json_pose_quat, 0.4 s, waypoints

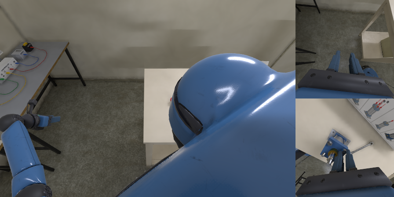R 23 -832 170, 0 0 -100, -6 -100 0, 12. L 722 9 208, 31 -48 -82, -84 -54 0, 30. Base. Head -48 52. Camera 79 -57 876, 41 -46 -79, -74 -67 0
{"right": {"position": [0.023, -0.832, 0.170], "rotation": [0.001, 1.000, -0.028, -0.002], "gripper": 0.012}, "left": {"position": [0.722, 0.009, 0.208], "rotation": [0.144, 0.838, -0.456, 0.263], "gripper": 0.030}, "base": [0.000, 0.000, 0.000], "head": [-0.839, 0.908]}

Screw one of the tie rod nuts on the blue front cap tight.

{"right": {"position": [0.025, -0.831, 0.170], "rotation": [-0.001, 1.000, -0.024, -0.001], "gripper": 0.027}, "left": {"position": [0.722, 0.010, 0.207]}, "head": [-0.837, 0.908]}
